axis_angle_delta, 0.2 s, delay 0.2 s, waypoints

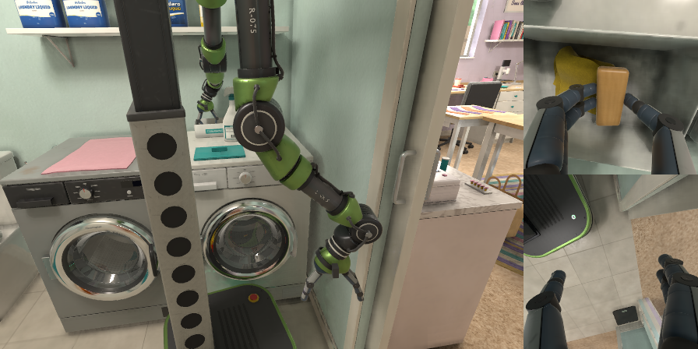R 254 -286 671, 7 -3 -100, 94 -34 8, 126, tips 0 -75 146, 12 74 147, -12 74 147. L 118 784 894, 9 -11 -99, -98 19 -11, 33, tips 0 25 145, 12 -26 146, -12 -26 146. Base. Camera -101 -761 1282, 29 87 -41, 95 -33 -2

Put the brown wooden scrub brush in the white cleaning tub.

right position: 0.0 0.0 0.0; rotation: -0.08 -0.99 -0.10 0.5; index: 0.0 0.0 0.0; middle: 0.0 0.0 0.0
left position: 0.0 0.0 -0.2; rotation: 0.80 0.55 0.25 0.1; gripper: 1.9; thumb: 0.0 -1.2 -0.4; index: 0.0 1.2 -0.3; middle: 0.0 1.1 -0.3
base: 0.0 0.0 0.0
